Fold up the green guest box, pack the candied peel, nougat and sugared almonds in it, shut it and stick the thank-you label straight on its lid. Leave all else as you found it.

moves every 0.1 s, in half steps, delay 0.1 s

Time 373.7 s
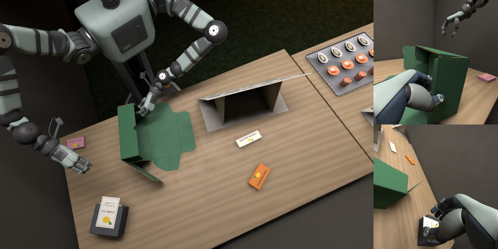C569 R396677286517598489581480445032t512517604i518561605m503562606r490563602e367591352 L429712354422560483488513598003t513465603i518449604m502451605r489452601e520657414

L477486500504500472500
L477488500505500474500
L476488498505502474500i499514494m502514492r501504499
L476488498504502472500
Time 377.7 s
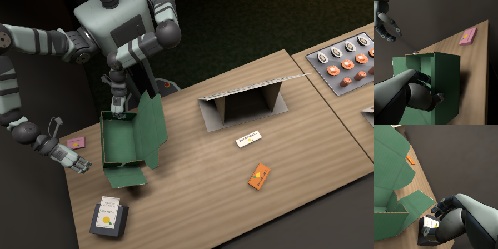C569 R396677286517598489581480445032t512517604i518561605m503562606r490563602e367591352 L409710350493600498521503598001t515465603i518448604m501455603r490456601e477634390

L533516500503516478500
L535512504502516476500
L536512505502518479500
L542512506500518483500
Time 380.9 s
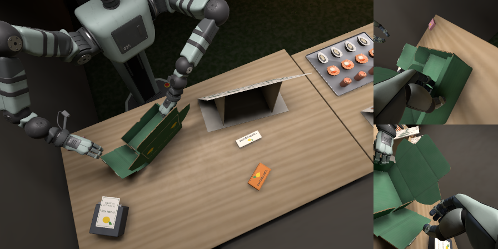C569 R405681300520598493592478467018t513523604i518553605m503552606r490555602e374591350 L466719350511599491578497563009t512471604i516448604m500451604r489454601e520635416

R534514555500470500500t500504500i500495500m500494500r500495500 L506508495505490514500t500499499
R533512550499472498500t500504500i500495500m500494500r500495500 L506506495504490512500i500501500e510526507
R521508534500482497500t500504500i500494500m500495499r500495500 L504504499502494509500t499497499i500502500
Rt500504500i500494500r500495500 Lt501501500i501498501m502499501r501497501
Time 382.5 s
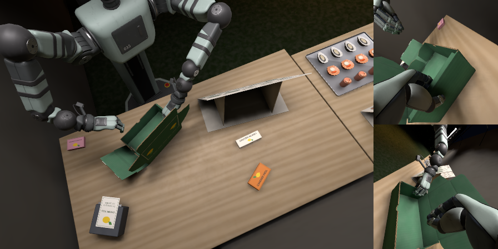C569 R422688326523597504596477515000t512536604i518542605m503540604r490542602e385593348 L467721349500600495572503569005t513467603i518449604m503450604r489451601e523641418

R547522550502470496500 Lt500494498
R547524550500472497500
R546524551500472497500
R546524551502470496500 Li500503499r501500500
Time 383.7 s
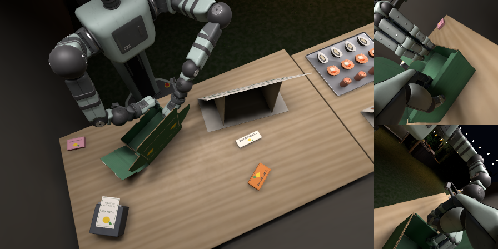C569 R450704355522595521569470565000t512536604i518542605m503540604r490542602e412607343 L467721349500600495572504569005t513467603i518449604m503450605r490451601e523640418

R502506506499500498500
R498500501
hold
hold
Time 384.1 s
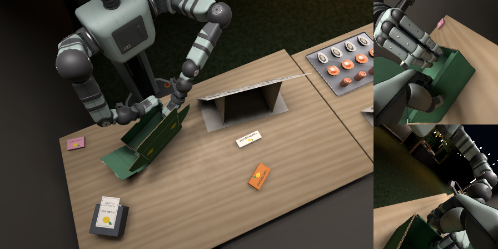C569 R452707357522595522568469566000t512536604i518542605m503540604r490542602e414610342 L467721349500600495573504569005t513467603i518449604m503450605r490451601e523640418

hold
hold
R497498500
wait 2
R500500500498498501500
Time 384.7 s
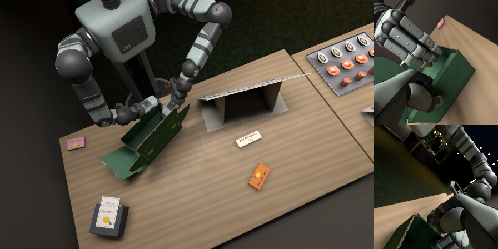C569 R452707357522595522569469566000t512536604i518542605m503540604r490542602e414610342 L467721349500600495572504569005t513467603i518449604m503450605r490451601e523641418

R500504493497492502500t501507497i499494498m500500499r500501500 Lt501490497i500505499m501505497
R499508486496486505500t501500499i500501499m500505500r500505500 Lt502489497m501506497r500501500
R497510490496490505500t501492501i500510501m500510501r500508500 Lt502489496
R499508498t501490501i500508500m500510501r500508500 Li500506498m500507497
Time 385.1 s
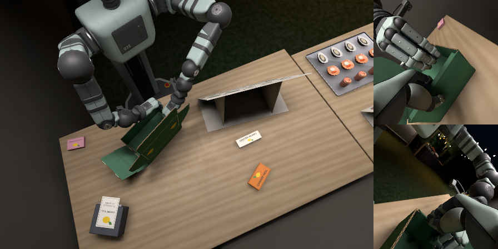C569 R452708355519596521565472570000t512536603i517543606m503542604r490544602e415610342 L467721349500600495572504569005t513467603i518449605m503451604r490451602e523641418

R500506503i500507500r500506500 Lt501489496
R501504504i500506499 Lr500502499
R500502503i500504499
hold
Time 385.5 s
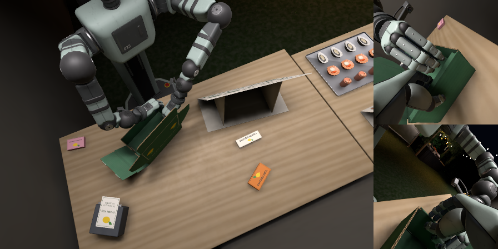C569 R452710355517596521565473571012t513527604i517551606m503552605r490552602e416611342 L467721349500600495573504569004t513467603i518449605m503451604r490451601e523641418

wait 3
R501500504
R503502508
R502506506
R500506503
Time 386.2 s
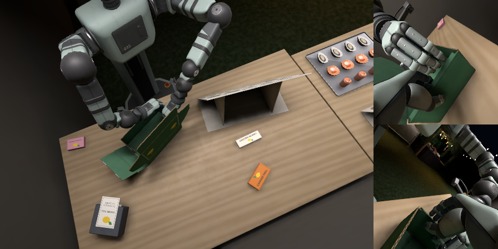C569 R453710355518596521565473571014t513526604i517552605m503552605r490552602e417612342 L467721349500600495573503569004t513467603i518449605m503451604r490452601e523641418

R498506501
R500506503
R500506503
R500508503
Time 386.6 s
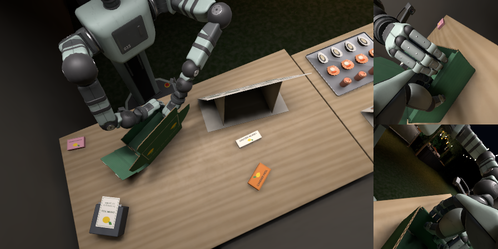C569 R453712355518596521565473571013t513526604i517552605m503551605r490552602e417613341 L467721349500600495573503569004t513467604i518449605m503451604r490452601e523641418

R498510501m501501501
R498512501
R498514501i501500501m501502501
R498516501498500501500
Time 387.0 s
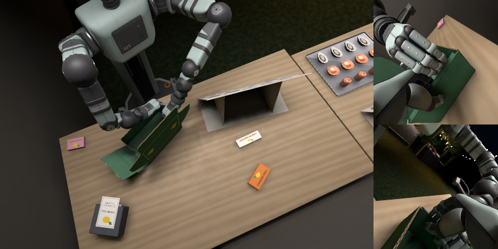C569 R453712355518596521564472571013t513526604i517552605m504551605r490552602e417613341 L467721349500600495572503569004t513467604i518449605m503451604r490452601e523641417

Rm500503501
R498500501498500501500 L500500500
hold
Rm499501501 Lt500487496r500500501
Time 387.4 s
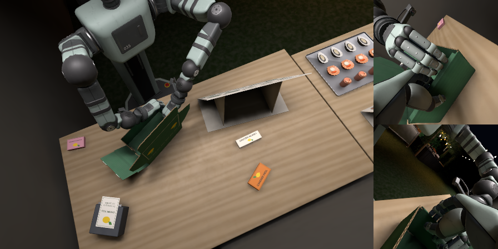C569 R453712355519596521564472571014t513526604i518552606m504552605r490552602e416613341 L467721349500600495573504569004t513467604i518449605m503451604r490452601e523641417

Ri499500500
hold
Lt501488495i499505499r500502499
R493496498t499497500i500504500m500505501r500504500
R484486489497500502500t499494500i500509499m500509500r500507500
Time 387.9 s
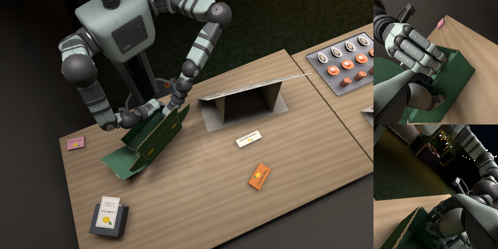C569 R453711355519596521564472571013t513526604i517552606m503552605r490552602e417613341 L468721349500600495573504569004t513467604i518449605m503451604r490452602e523641418

R478476474494502502500t500493500m500508500r500508500
R471472454490504503500t500495500i500505500m500504499r500505500
R468472441487504502500
R470476433484504502500
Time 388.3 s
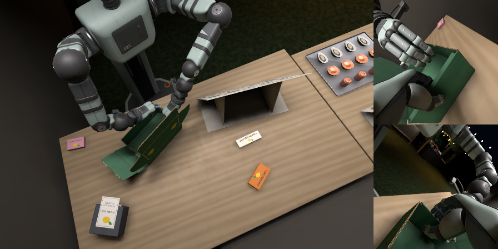C569 R448707347517597515566477571028t513520604i517560605m503560605r490560602e413609342 L468721349500600495573504569004t513467604i518449605m503451604r490452602e523641417

R472482429485504504500
R473490428486504505500
R475498426486502505500
R475504426488502504500
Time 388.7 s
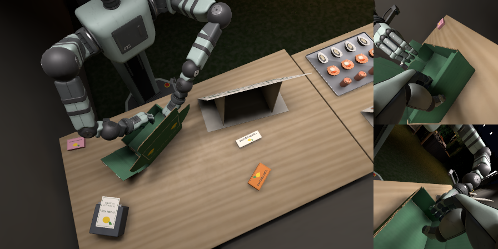C569 R442704332515599505568486572029t512519604i517560605m503560605r490560602e407606341 L468721349500600495573504569004t513467604i518449605m503451604r490452602e523641418

R475508426488500504500
R475508426488500504500
R475508426486502505500
R476510425488502507500
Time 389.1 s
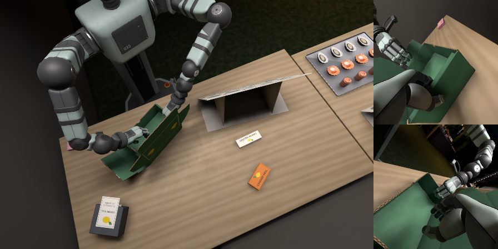C569 R437705317513599497569493572029t512519604i517560605m503560605r490560602e403610336 L468721349500600495573504569004t513467604i518449605m503451604r490452602e523641418

R480510433491502504500
R482510446494500502500
R486508468496500501500
R493502488
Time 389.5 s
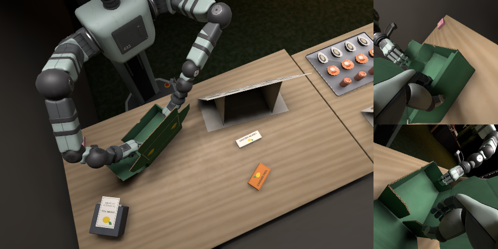C569 R432708301509599491569501572029t512519604i517560605m503560605r490560602e399616331 L468721349500600495573503569004t513467604i518449605m503451604r490452602e523641418

hold
R501498504
hold
hold
hold
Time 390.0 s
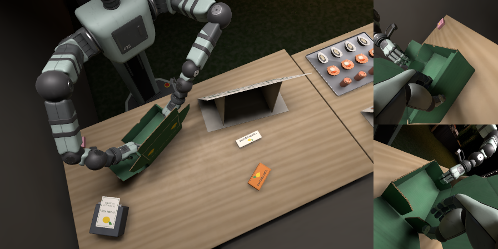C569 R432708300509599490570501572029t512519604i517560605m503560605r490560602e398617330 L467721349500600495573504569004t513467604i518449605m503451604r490452602e523641417

R502498506
hold
Lt500488496i500506498m501506498r500501500
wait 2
R501506502
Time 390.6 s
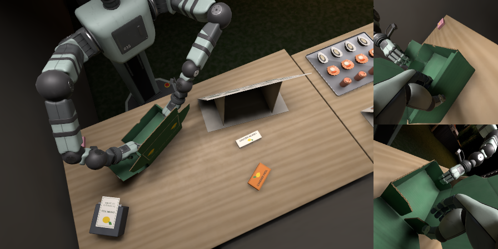C569 R432708301509599490570501572029t512519604i517560605m503560605r490560602e398617331 L467721349500600495573504569004t513467604i518449605m503451605r490452602e523641418

R503514500
R504524499500498500500
R507528500
R507530500500496500500
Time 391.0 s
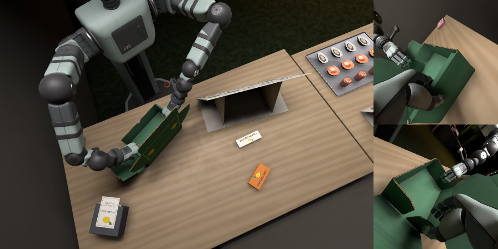C569 R432711300509599490569501572029t512519604i517560605m503560605r490560602e399619329 L467721349500600495572504569004t513467604i518449605m503451605r490452602e523641418

R507530500
R506524501
R504518502
hold
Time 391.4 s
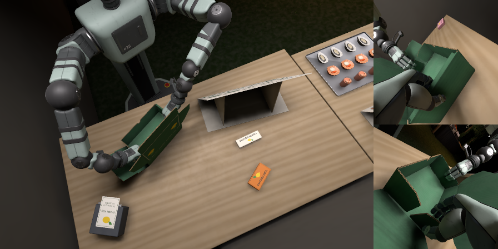C569 R434718300509599490568501573029t512519604i517560605m503560605r490560602e400625327 L467721349500600495573503569004t513467604i518449605m503451605r490452602e523641418

hold
R500498503
hold
Rt500502500i500498500m500499500r500498500
Rt500506500i500495500m500495500r500495500
Ri500495500r500495500
Rt500505500i500494500m500495500r500495500
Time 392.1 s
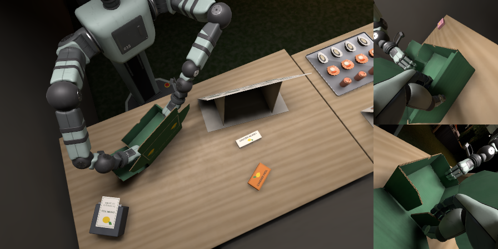C569 R434719299509599490568501573025t513521605i517558605m503559605r490559602e400626327 L467721349500600495572504569004t513467604i518449605m503451605r490452602e523641418

Rt500504500i500494500m500495500r500495500
Rt500504500i500494500m500495500r500495500
Rt500504500i500494500m500495500r500495500
Rt500504500i500494500m500495500r500495500
